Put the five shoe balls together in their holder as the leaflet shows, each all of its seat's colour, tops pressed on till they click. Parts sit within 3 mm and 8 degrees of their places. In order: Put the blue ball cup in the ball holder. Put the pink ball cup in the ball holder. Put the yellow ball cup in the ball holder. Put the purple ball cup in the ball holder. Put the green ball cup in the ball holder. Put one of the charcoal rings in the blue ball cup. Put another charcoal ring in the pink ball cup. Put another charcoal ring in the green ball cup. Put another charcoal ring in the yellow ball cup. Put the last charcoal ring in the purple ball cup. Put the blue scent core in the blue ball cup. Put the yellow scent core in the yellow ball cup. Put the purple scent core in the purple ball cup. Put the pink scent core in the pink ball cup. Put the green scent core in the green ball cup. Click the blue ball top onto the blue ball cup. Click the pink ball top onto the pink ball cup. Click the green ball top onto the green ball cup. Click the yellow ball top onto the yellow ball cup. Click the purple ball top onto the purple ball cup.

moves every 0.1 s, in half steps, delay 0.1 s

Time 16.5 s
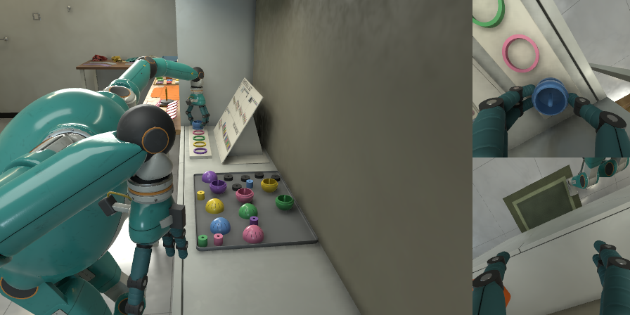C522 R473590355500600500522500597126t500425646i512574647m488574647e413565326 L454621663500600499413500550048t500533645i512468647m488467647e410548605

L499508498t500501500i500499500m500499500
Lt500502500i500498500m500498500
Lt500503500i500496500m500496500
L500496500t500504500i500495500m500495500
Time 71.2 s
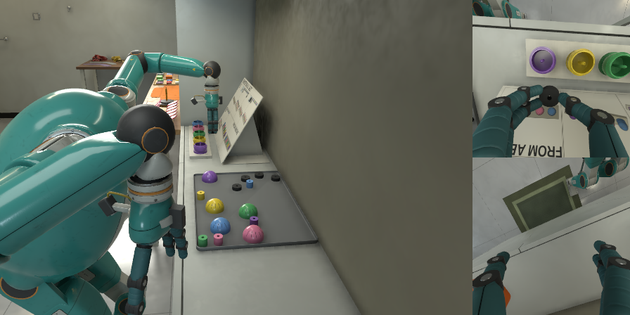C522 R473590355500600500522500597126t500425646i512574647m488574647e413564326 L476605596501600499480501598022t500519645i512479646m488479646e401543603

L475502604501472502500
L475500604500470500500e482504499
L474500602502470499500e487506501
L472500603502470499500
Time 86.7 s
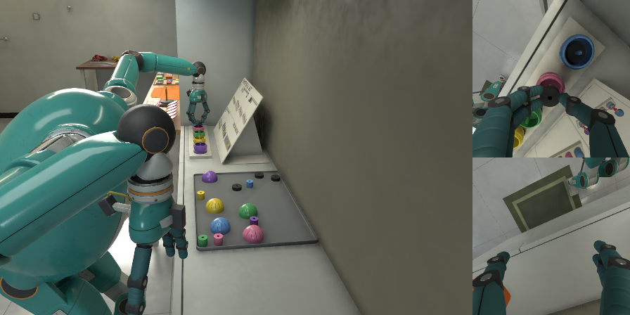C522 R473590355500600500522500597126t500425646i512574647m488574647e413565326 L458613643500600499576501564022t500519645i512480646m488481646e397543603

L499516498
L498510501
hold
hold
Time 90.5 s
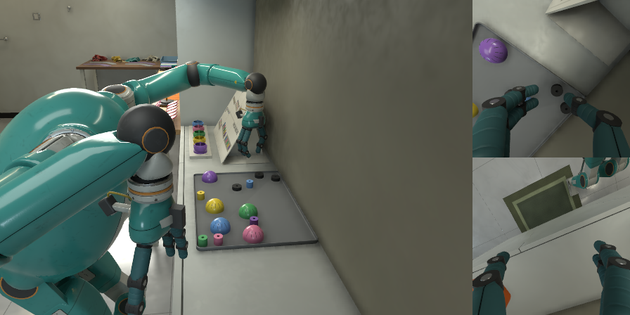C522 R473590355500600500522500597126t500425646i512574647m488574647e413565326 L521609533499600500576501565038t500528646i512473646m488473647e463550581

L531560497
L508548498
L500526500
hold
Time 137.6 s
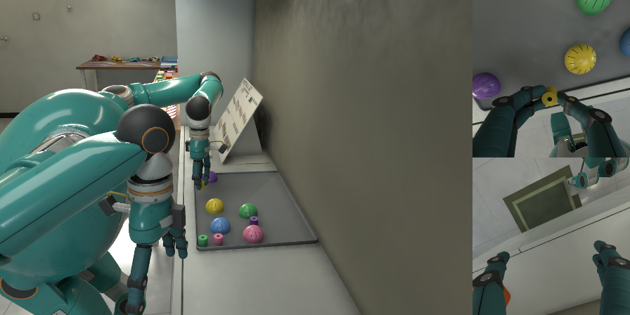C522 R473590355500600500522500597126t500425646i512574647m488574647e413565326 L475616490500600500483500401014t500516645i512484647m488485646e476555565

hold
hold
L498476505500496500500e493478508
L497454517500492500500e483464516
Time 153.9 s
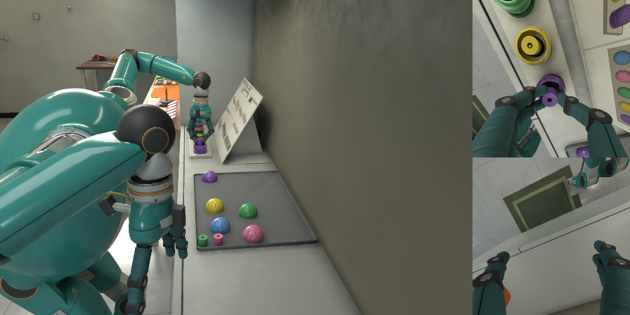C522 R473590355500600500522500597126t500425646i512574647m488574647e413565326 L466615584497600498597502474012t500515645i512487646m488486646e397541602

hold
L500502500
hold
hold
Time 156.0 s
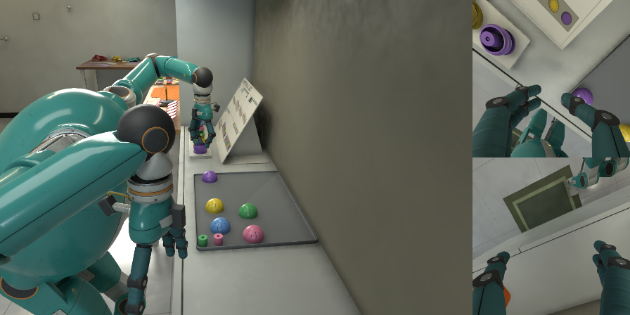C522 R473590355500600500522500597126t500425646i512574647m488574647e413565326 L473605544499600498567499425031t500524645i512477647m488477646e428546601

L515500412497536499500
L518498410497536499500
L520498409497536499500
L519498412497536499500e589506444
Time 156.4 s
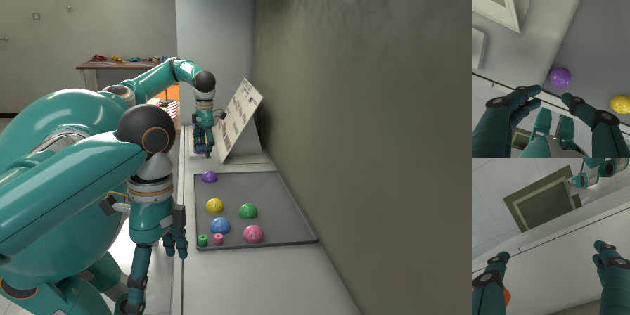C522 R473590355500600500522500597126t500425646i512574647m488574647e413565326 L476605524499600498543498410031t500524645i512477647m488477646e450549592

L517498417497536499500e576500441
L514500416497536499500
L514502415497536499500
L515500414497536499500
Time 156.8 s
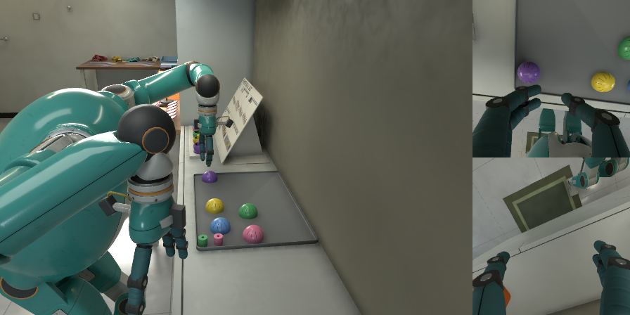C522 R473590355500600500522500597126t500425646i512574647m488574647e413565326 L480605505498600497516497401031t500524645i512477647m488477646e466550577

L515500414497538499500
L515502414497536499500
L515504414497536499500
L515502412497536499500e539504421
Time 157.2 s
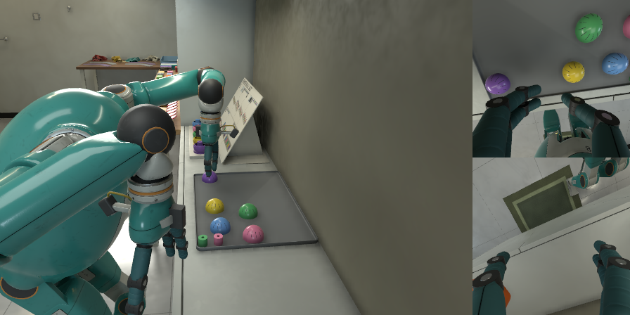C522 R473590355500600500522500597126t500425646i512574647m488574647e413565326 L483605485498600496488496401031t500524645i512477647m488477646e479553559

L515498412497536499500e532500417
L515500414497536499500e526500418
L514502415497538499500
L514502415497538499500
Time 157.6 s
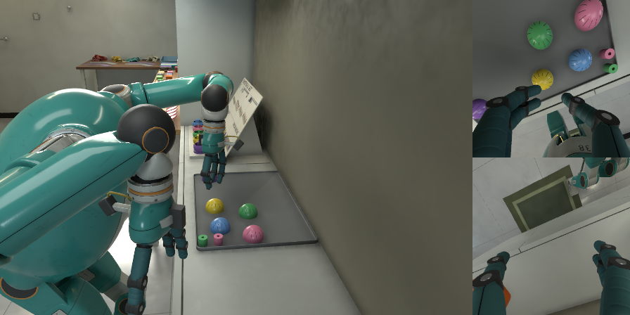C522 R473590355500600500522500597126t500425646i512574647m488574647e413565326 L487605466496600496461495408031t500524645i512477647m488477646e485553540

L515500412497536499500
L515500412496536500500
L515504412496536500500
L511520418497532499500
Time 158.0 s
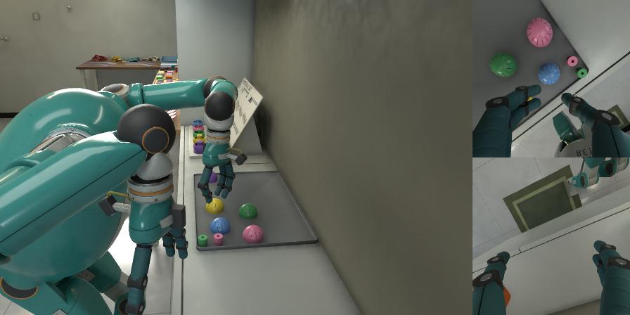C522 R473590355500600500522500597126t500425646i512574647m488574647e413565326 L490606446495600495436493423031t500524645i512477647m488477646e486554521

L507540429497526499500
L506550455498516501500
L505546482500508500500
L503528497499502498500
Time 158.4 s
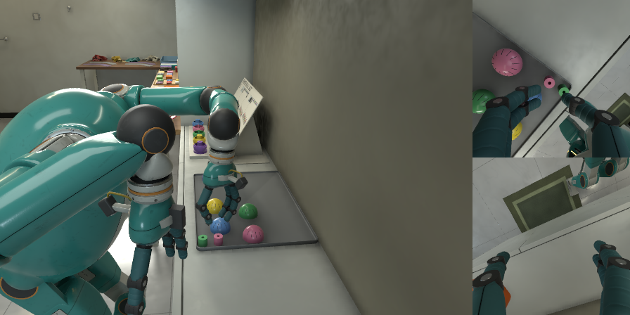C522 R473590355500600500522500597126t500425646i512574647m488574647e413565326 L491614433493600495424492435031t500524645i512477647m488477646e485560510

hold
hold
hold
hold
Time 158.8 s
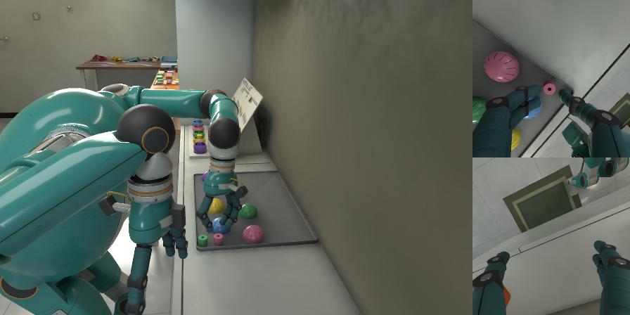C522 R473590355500600500522500597126t500425646i512574647m488574647e413565326 L492617433494600495424492436031t500524645i512477647m488477646e485560510

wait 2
L500520500
L502540499
L502542499
L501530502
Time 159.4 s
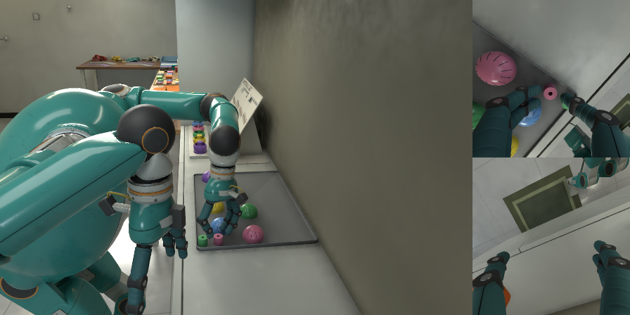C522 R473590355500600500522500597126t500425646i512574647m488574647e413565326 L492623433494600495424492435031t500524645i512477647m488477646e486564510

L498516501
hold
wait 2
L500502500t500496500i500505500m500504500
hold
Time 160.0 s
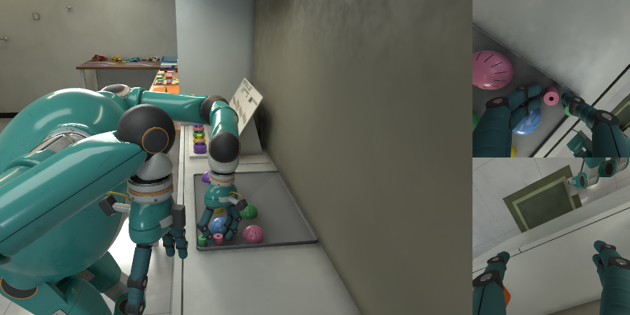C522 R473590355500600500522500597126t500425646i512574647m488574647e413565326 L492625433494600495424492435031t500524645i512477647m488477646e486565510

L502502499i500505500m500504500
L502504499t500496500i500505500m500504500
Lt500496500i500505500m500504500
L500502500i500505500m500504500
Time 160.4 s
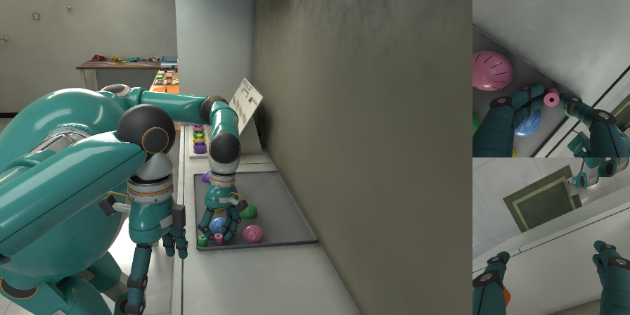C522 R473590355500600500522500597126t500425646i512574647m488574647e413565326 L492626433494600495424492435020t500519645i512483647m488481646e486566510

L501502502t500496500i500505500m500504500
Lt500501500i500501500m500504500
L500502500m500504500
L499498498t500498500i500502499m500501500
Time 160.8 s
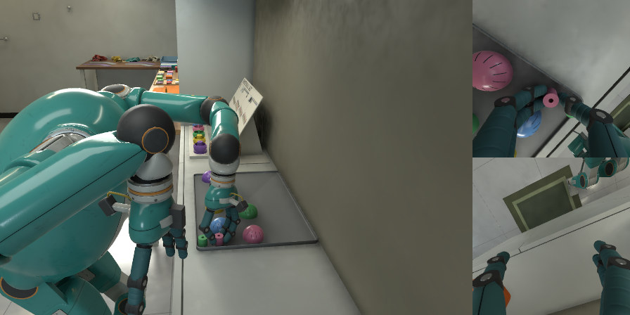C522 R473590355500600500522500597126t500425646i512574647m488574647e413565326 L492626433494600495424492435016t500518645i512485647m488485647e486566510

L499482498t500493498i500505498m500502499
L501466497t500491497i500506498m500502498
L501456497t500494498
L501452497t500494498m500505498
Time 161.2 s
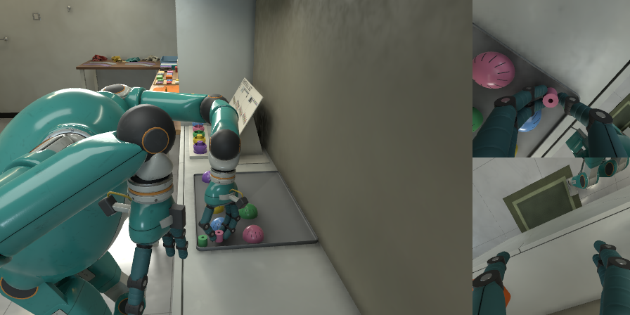C522 R473590355500600500522500597126t500425646i512574647m488574647e413565326 L492621433494600495424492435013t500516645i512486646m488485646e485562510

L502470499i500506498
L500490500
Lm500504499
hold
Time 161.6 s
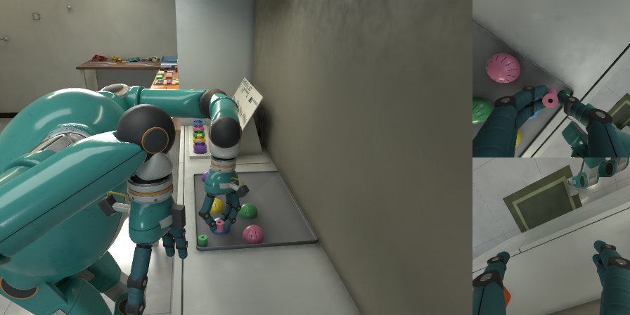C522 R473590355500600500522500597126t500425646i512574647m488574647e413565326 L492616433494600495424492435013t500516645i512486646m488486646e485560510

L500496500
L499476507
L498456519
L490454546500498500500
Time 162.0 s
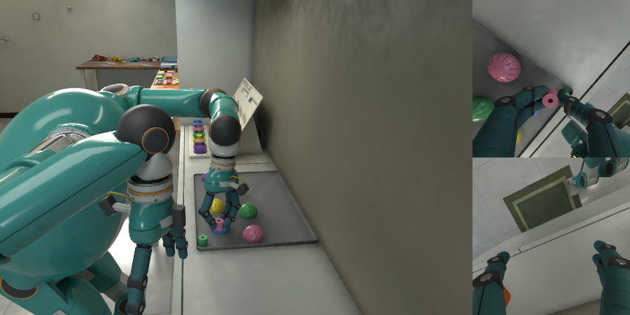C522 R473590355500600500522500597126t500425646i512574647m488574647e413565326 L492612434494600495424492435013t500516645i512486646m488486646e486557512

L485464573500496500500
L484480591500496500500
L484494600500496500500t500493497i500506498m500506498
L482502605503494501500t500492497i500507498
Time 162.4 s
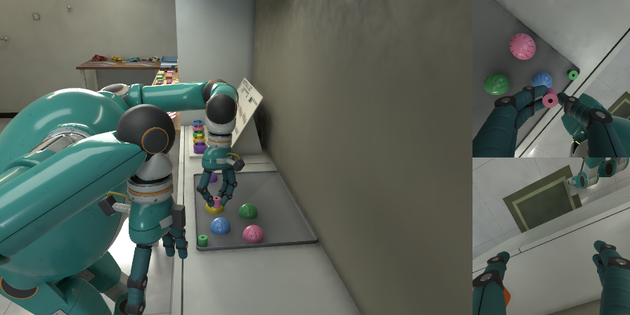C522 R473590355500600500522500597126t500425646i512574647m488574647e413565326 L489606450495600494426492434013t500516645i512486646m488486646e486555531

L481504608503494501500m500507498
L478500607500496500500t500492497
L478496605500496500500e467494605
L480494606503494501500e459490602
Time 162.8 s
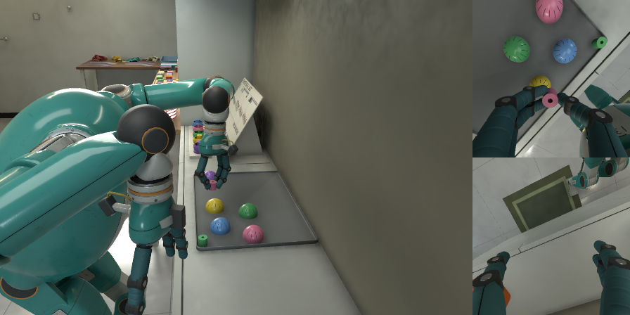C522 R473590355500600500522500597126t500425646i512574647m488574647e413565326 L484606474496600494428493431012t500516645i512487647m488486646e481555555

L483496607503494501500e451498599
L483498607e441498597
L482502605501496502500e431498595
L483502602500494500500e422494589
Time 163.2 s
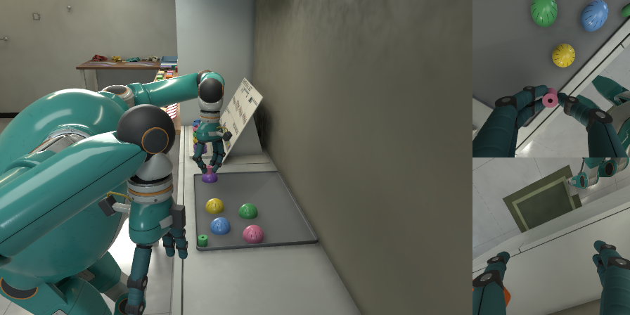C522 R473590355500600500522500597126t500425646i512574647m488574647e413565326 L480605498496600494431493428012t500516645i512487647m488486646e468555577

L482500601502494499500t500493498i500506498m500505498
L482500601t500495498i500505498m500504498
L481500603503496501500
L480498601500494500500
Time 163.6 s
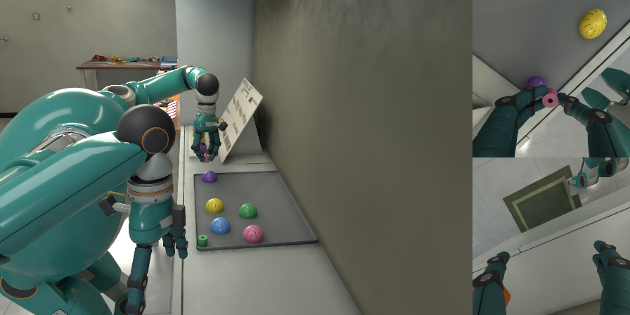C522 R473590355500600500522500597126t500425646i512574647m488574647e413565326 L476605521497600495434494425013t500516645i512487647m488486646e447553595

L480498600500494500500
L478500600502496499500
L477502599502496499500
L479502602502494499500
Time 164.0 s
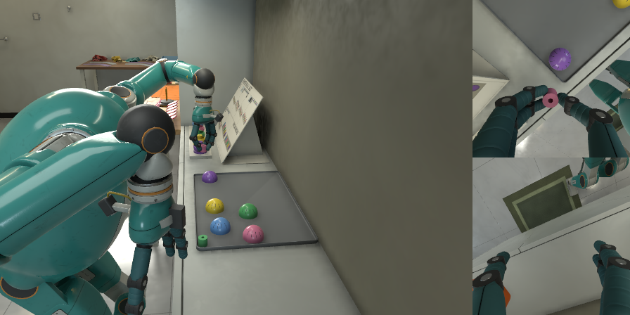C522 R473590355500600500522500597126t500425646i512574647m488574647e413565326 L472605543498600494437494423013t500516645i512487646m488486646e420547603

L483500607
L486500608500496500500
L486500608500494500500e424474488
L486500608502494499500
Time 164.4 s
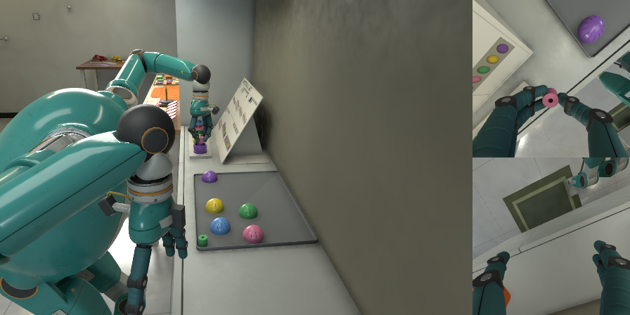C522 R473590355500600500522500597126t500425646i512574647m488574647e413565326 L468605567498600494440494420013t500516645i512487646m488486646e400539602

L487500607502496499500
L486502603503496501500
L483504602502494499500t500493498i500506498m500505499
L483502602t500492498
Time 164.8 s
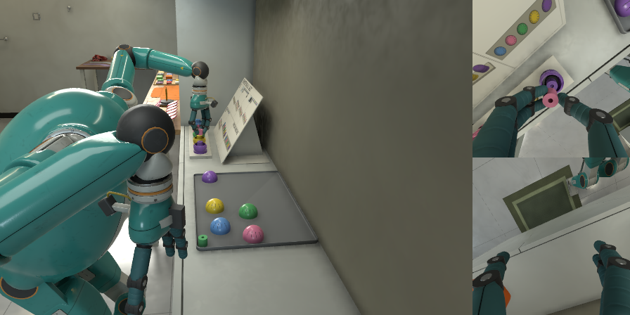C522 R473590355500600500522500597126t500425646i512574647m488574647e413565326 L464606590499600495443495418013t500516645i512487647m488486646e391536599

L482500605502496499500
L482502605502494499500t500492497i500507498m500506498
L479504604502494499500e499506503
L479502602502496499500e504510505
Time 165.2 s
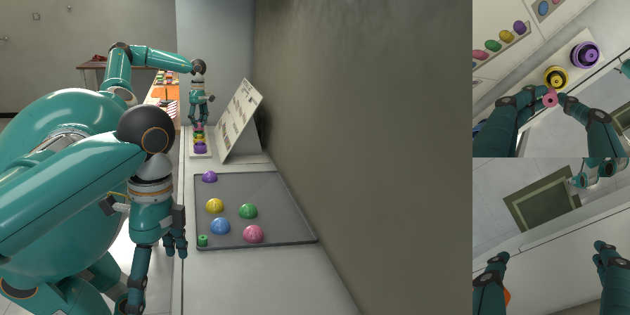C522 R473590355500600500522500597126t500425646i512574647m488574647e413565326 L460606614500600495446495416012t500516645i512486647m488486646e389536599

L479502602502496499500i500508497e511510506
L477508599503496501500
L480512591503496501500
L486516570502496499500
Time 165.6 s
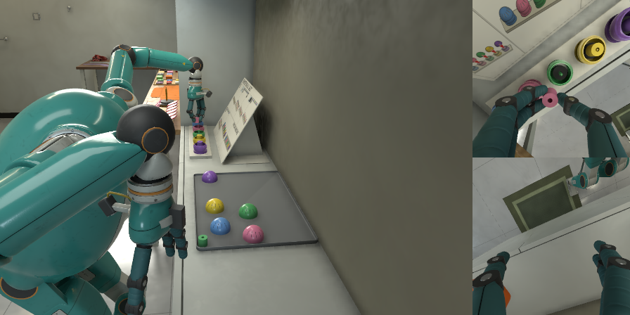C522 R473590355500600500522500597126t500425646i512574647m488574647e413565326 L455607636500600495449496414012t500516645i512487647m488486646e393538601

L492518545
L497512521
L499504507
L500500500
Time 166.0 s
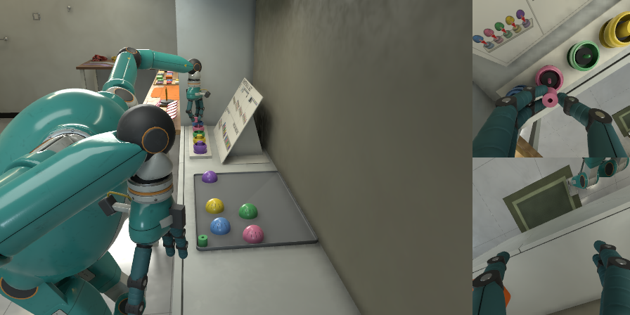C522 R473590355500600500522500597126t500425646i512574647m488574647e413565326 L454610645501600495450496413012t500516645i512487647m488486646e396540602

hold
hold
hold
hold
L507500497502500499500
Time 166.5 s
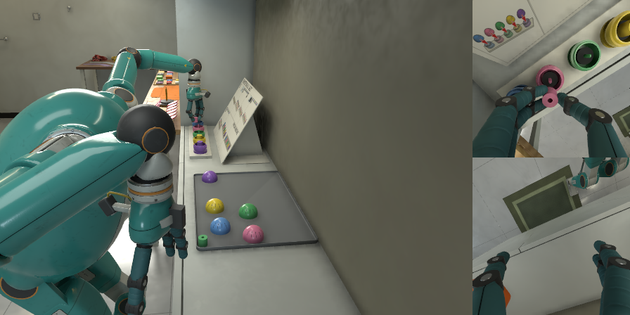C522 R473590355500600500522500597126t500425646i512574647m488574647e413565326 L454610645501600496450497413012t500516645i512487647m488486646e395540602

L516500491
L517502490504500498500
L514506492
L506508495
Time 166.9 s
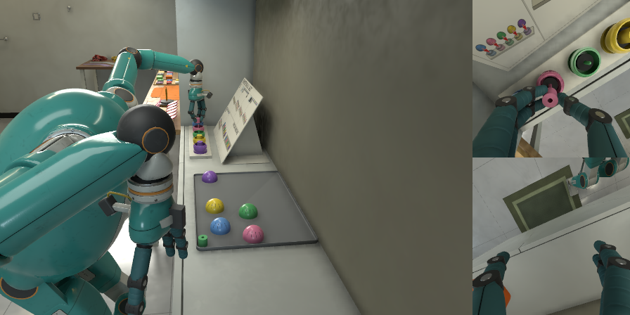C522 R473590355500600500522500597126t500425646i512574647m488574647e413565326 L457611643501600498450499413012t500516645i512487647m488486646e396540602

L503510497
L503510497
L501512497
L500514500
